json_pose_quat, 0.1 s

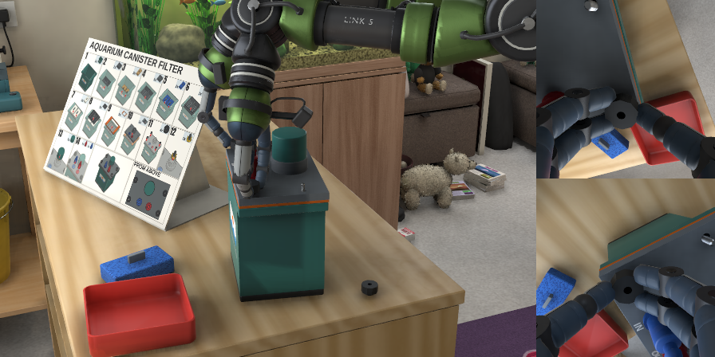R 721 -87 211, -11 7 -99, -97 22 12, 14, tips 0 -17 144, 12 15 146, -12 14 146. L 696 89 206, 2 -13 -99, 23 97 -12, 13, tips 0 15 143, 12 -16 145, -12 -15 145. Base. Camera 666 1128 672, 0 -92 -40, -100 0 -2
{"right": {"position": [0.721, -0.087, 0.211], "rotation": [0.021, 0.622, -0.781, -0.060], "gripper": 0.014, "thumb": [0.000, -0.017, 0.144], "index": [0.012, 0.015, 0.146], "middle": [-0.012, 0.014, 0.146]}, "left": {"position": [0.696, 0.089, 0.206], "rotation": [0.020, 0.114, 0.991, -0.065], "gripper": 0.013, "thumb": [0.000, 0.015, 0.143], "index": [0.012, -0.016, 0.145], "middle": [-0.012, -0.015, 0.145]}, "base": [0.000, 0.000, 0.000]}

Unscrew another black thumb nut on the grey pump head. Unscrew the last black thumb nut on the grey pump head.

{"right": {"position": [0.721, -0.086, 0.210], "rotation": [0.025, 0.705, -0.706, -0.060], "gripper": 0.000, "thumb": [0.000, 0.006, 0.133], "index": [0.012, -0.003, 0.138], "middle": [-0.012, -0.004, 0.138]}, "left": {"position": [0.696, 0.087, 0.208], "rotation": [0.031, -0.004, 0.998, -0.056], "gripper": 0.000, "thumb": [0.000, -0.016, 0.124], "index": [0.012, 0.010, 0.133], "middle": [-0.012, 0.011, 0.132]}}
